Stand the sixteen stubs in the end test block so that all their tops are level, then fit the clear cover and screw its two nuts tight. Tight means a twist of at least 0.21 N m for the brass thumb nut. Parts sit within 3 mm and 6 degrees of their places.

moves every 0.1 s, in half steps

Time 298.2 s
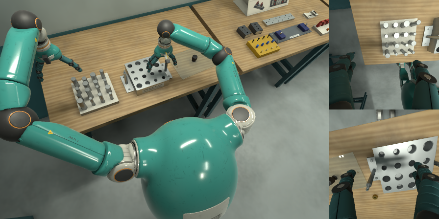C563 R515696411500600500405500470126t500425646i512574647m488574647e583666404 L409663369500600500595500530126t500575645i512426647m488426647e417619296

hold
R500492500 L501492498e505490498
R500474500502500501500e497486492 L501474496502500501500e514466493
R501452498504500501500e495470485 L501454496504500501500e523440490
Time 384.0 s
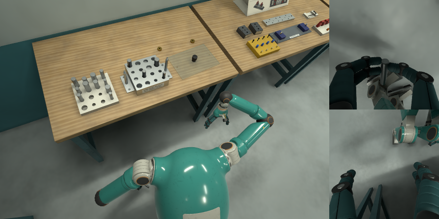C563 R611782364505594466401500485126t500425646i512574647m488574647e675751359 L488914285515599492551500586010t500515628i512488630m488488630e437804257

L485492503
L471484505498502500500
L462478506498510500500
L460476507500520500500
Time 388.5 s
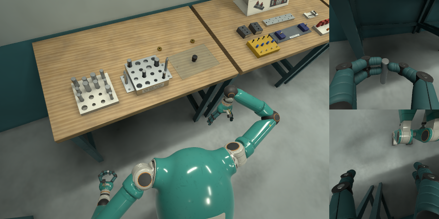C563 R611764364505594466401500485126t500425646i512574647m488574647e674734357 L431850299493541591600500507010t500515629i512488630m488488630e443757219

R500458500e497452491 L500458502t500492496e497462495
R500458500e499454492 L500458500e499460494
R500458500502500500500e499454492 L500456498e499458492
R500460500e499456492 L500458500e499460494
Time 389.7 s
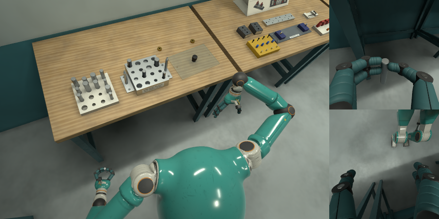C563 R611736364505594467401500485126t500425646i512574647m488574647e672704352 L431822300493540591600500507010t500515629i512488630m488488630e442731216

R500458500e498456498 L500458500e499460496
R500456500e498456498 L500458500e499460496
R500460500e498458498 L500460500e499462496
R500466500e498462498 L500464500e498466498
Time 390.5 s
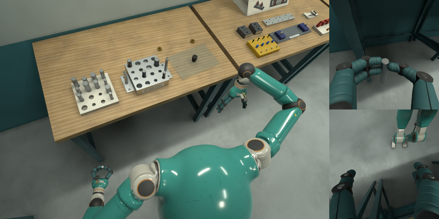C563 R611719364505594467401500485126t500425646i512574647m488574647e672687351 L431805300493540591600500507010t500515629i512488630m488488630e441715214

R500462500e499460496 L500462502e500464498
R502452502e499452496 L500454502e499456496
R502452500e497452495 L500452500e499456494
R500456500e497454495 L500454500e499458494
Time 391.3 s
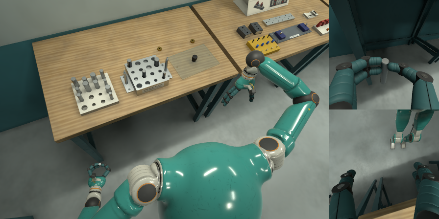C563 R611701364505594467401500485126t500425646i512574647m488574647e671667348 L430788301493539592600500507010t500515629i512488630m488488630e441698212

R500462500e495456491 L500460500e501464492
R500456500e496452489 L500456500e499462492
R500456500e494452487 L500456500e500462490
R500458500e495450485 L500458500e500464488
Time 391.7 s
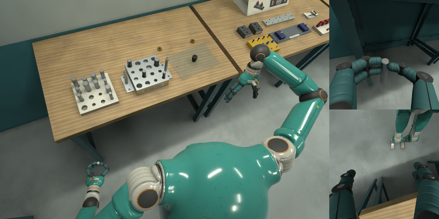C563 R611691364504595468401500485126t500425646i512574647m488574647e670657346 L430777301493539592600500507010t500515629i512488630m488488630e441690210

R500460500e493450482 L500460500e500466488
R500466498e491454480 L500466498e500472486
R500472500e490456478 L500470498e503478484
R500482500e491466482 L501478496498500500500e500482486
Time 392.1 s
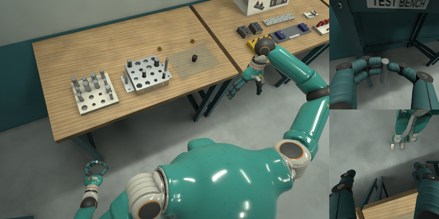C563 R611683364505594468401500485126t500425646i512574647m488574647e668647342 L430769300493539592600500507010t500515629i512488630m488488630e442684207

R500490500498500500500e494480491 L501486494
Re494492497 L501494492496500499500
R500498502 L500496498
R500496502500500500500 L500496502
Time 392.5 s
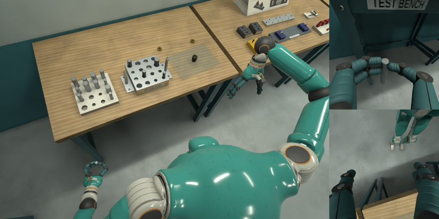C563 R611682364505594466401500485126t500425646i512574647m488574647e667644340 L431768299493541591600500507010t500515629i512488630m488488630e441682205

hold
hold
hold
L502480502
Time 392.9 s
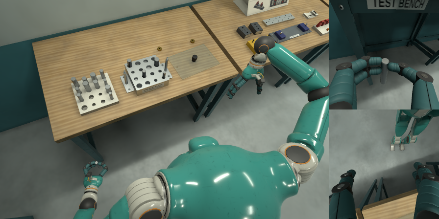C563 R611682364505594466401500485126t500425646i512574647m488574647e667644341 L431768299493541591600500507010t500515629i512488630m488488630e441682205

L503460505502498500500
L503436505502496500500
L505416507504494501500
L505404509504494501500t500492495m500505498
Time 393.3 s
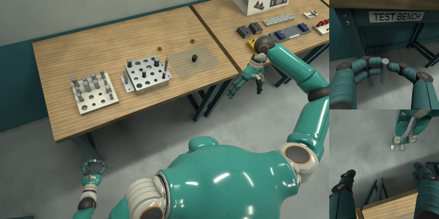C563 R611682364505594466401500485126t500425646i512574647m488574647e667644341 L431755300491540591600500510010t500515629i512488630m488488630e443675199

L505402509504494501500
L505400507506494501500
L503400507506492501500
L502402511506492501500
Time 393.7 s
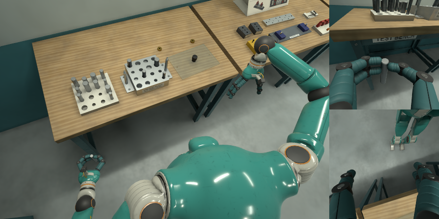C563 R611682364505594466401500485126t500425646i512574647m488574647e667644341 L432734301486538592599500515010t500515629i512488631m488488631e452669188

L503402519506494501500
L499404530504494501500
L495410542504494501500
L490420555506494501500
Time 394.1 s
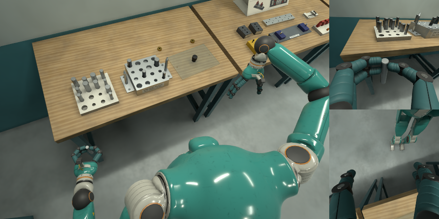C563 R611682364505594466401500485126t500425646i512574647m488574647e667644341 L432713308481535592598500520010t500515629i512488631m488488631e469684184

L486430569506494501500
L482444578504492501500
L479458586504492501500
L476472589504494501500
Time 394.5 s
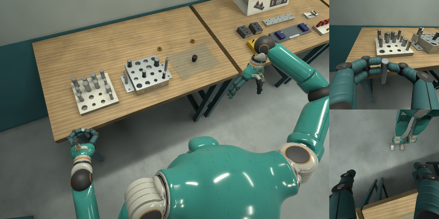C563 R611682364505594466401500485126t500425646i512574647m488574647e667644341 L429702322477532592597500524010t500515629i512488631m488488631e465703202

L476482591504494503500
L475490595
L473496597502496500500
L472500588
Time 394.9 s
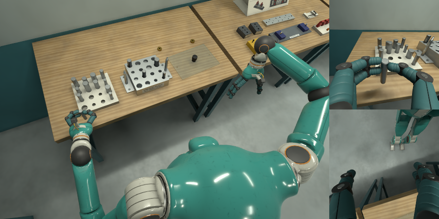C563 R611682364505594466401500485126t500425646i512574647m488574647e667644341 L422698345473530592596500528010t500515629i512488631m488488631e457712226

L476502577
L481504560
L486504546
L490502531
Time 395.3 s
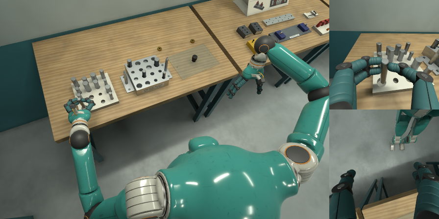C563 R611682364505594466401500485126t500425646i512574647m488574647e667644341 L418699359473529592596500528010t500515629i512488631m488488631e453714240

L495500519
L498500510
L500502502
hold
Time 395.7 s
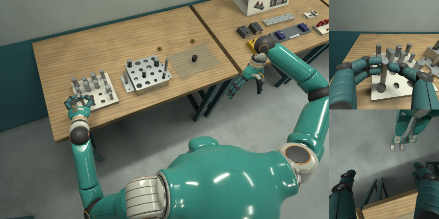C563 R611682364505594466401500485126t500425646i512574647m488574647e667644341 L417700362473529592596500528010t500515629i512488631m488488631e452714243

hold
Li500507496m500506497
hold
L500500500
L498502498498500500500
L499506494
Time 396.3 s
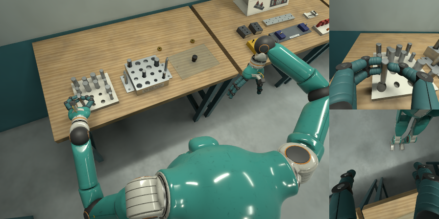C563 R611682364505594466401500485126t500425646i512574647m488574647e667644341 L417700362473530591596501528010t500515629i512488631m488488631e452713243

L497506493498500498500
L497508493
L497508493498500498500
L499508494
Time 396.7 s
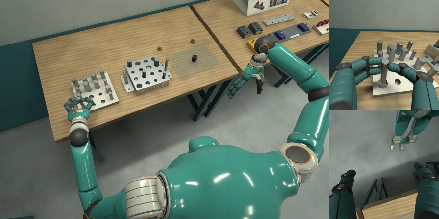C563 R611682364505594466401500485126t500425646i512574647m488574647e667644341 L417702360473532591596499528010t500515629i512488631m488488631e452713241

L499506496498500500500
L500508498
L500508500
L500510500
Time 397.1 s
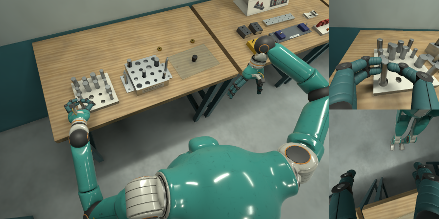C563 R611682364505594466401500485126t500425646i512574647m488574647e667644341 L417704360473532591596499528010t500515629i512488631m488488631e452713240

L500508500
L500508500
L500510498
L500510498
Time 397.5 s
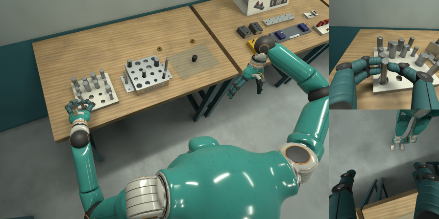C563 R611682364505594466401500485126t500425646i512574647m488574647e667644341 L417706360473532591596499528010t500515629i512488631m488488631e453714240

L500510498
L500510500
L500510500
L500510500
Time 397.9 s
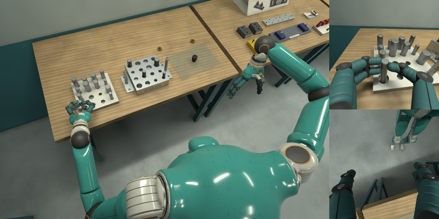C563 R611682364505594466401500485126t500425646i512574647m488574647e667644341 L416709359473532591596500528010t500515629i512488631m488488631e454714239

L502510500
L502508500
L500508500
L500508500
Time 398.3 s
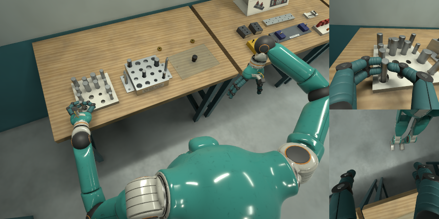C563 R611682364505594466401500485126t500425646i512574647m488574647e667644341 L417710360473532591596500528010t500515629i512488631m488488630e454715239

L500508500
L500498500
hold
hold
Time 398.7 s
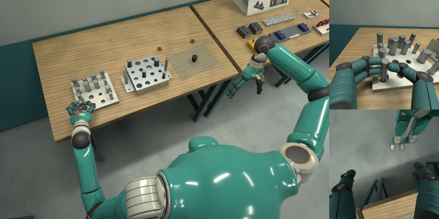C563 R611682364505594466401500485126t500425646i512574647m488574647e667644341 L417710360473532591596500528010t500515629i512488631m488488631e454714239

hold
L500500500
hold
Lt500496498i500504498m500503498
Lt500499500i500501500m500501500
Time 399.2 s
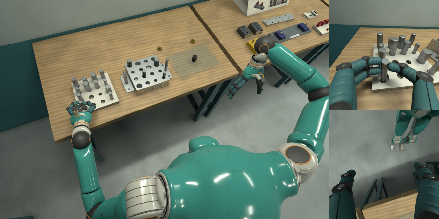C563 R611682364505594466401500485126t500425646i512574647m488574647e667644341 L417710360473532591596500528010t500515629i512487631m488488631e454715239

Lt500502500i500499500m500498500
Lt500503500i500497500m500497500
Lt500504500i500496499m500495500
Lt500508500i500491499m500491500
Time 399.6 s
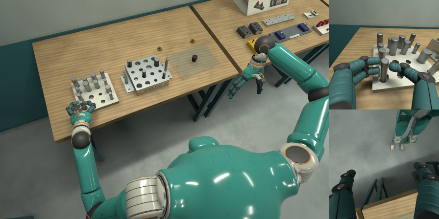C563 R611682364505594466401500485126t500425646i512574647m488574647e667644341 L417710360473532591596499528017t500518629i512484631m488484631e454714239

Lt500512500i500487500m500487500
Lt500510500
hold
hold
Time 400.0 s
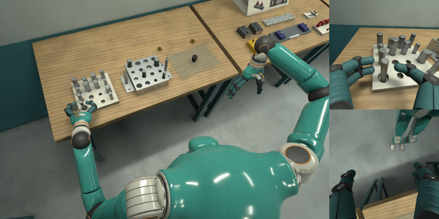C563 R611682364505594466401500485126t500425646i512574647m488574647e667644341 L417710360473532591596500528039t500529629i512473631m488473631e454715239

Lt500501501
hold
hold
Lt500499500
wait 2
L501496492
L506488477
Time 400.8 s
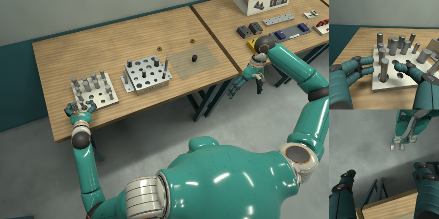C563 R611682364505594466401500485126t500425646i512574647m488574647e667644341 L417710359473532591596499528039t500529630i512472631m488472631e454714238

L510482467498500500500
L513478470492500499500
L517474475479502494500
L521468475463504489500
